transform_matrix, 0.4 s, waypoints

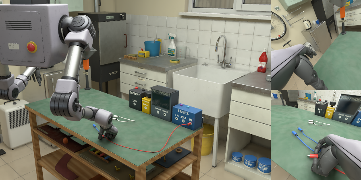R 195 -236 -1, 9 43 -90, 93 -37 -8, 2, tips 16 33 109, 22 57 110, 5 43 74, -11 40 66, -27 38 60. L 501 329 188, 11 -13 -99, -83 -56 -2, 96, tips 15 12 123, 26 -105 124, 5 -106 125, -16 -106 122, -40 -102 103. Base. Camera -1112 -762 741, 92 24 -32, 25 -97 0
right matrix: 0.365 0.927 0.088 0.195 0.824 -0.366 0.432 -0.236 0.433 -0.085 -0.898 -0.001; gripper: 0.002; thumb: 0.016 0.033 0.109; index: 0.022 0.057 0.110; middle: 0.005 0.043 0.074; ring: -0.011 0.040 0.066; little: -0.027 0.038 0.060
left matrix: 0.553 -0.826 0.112 0.501 -0.816 -0.564 -0.130 0.329 0.170 -0.020 -0.985 0.188; gripper: 0.096; thumb: 0.015 0.012 0.123; index: 0.026 -0.105 0.124; middle: 0.005 -0.106 0.125; ring: -0.016 -0.106 0.122; little: -0.040 -0.102 0.103
base: 0.000 0.000 0.000

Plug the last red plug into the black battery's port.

right matrix: 0.367 0.926 0.086 0.194 0.824 -0.366 0.432 -0.236 0.432 -0.088 -0.898 -0.003; gripper: 0.000; thumb: 0.018 0.047 0.102; index: 0.021 0.043 0.101; middle: 0.005 0.043 0.071; ring: -0.011 0.040 0.063; little: -0.027 0.038 0.057
